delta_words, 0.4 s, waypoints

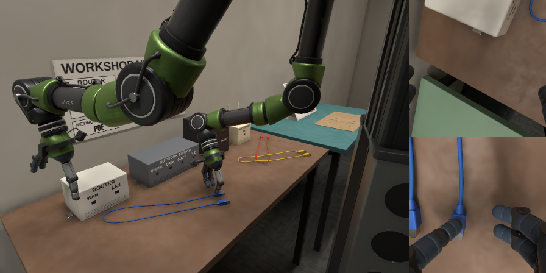R 35 484 781, 5 100 1, -46 1 89, 32, tips 0 -25 146, 12 24 147, -12 24 147. L -399 339 575, -30 94 15, 84 34 -42, 126, tips 0 75 145, 12 -74 147, -12 -74 147. Base. Camera 514, 0 35 94, 100 0 0

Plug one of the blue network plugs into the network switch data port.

R right 3 up 1 near 10 tipaway 0 open 1t500500499i500500500m500500500 L right 0 B500500500
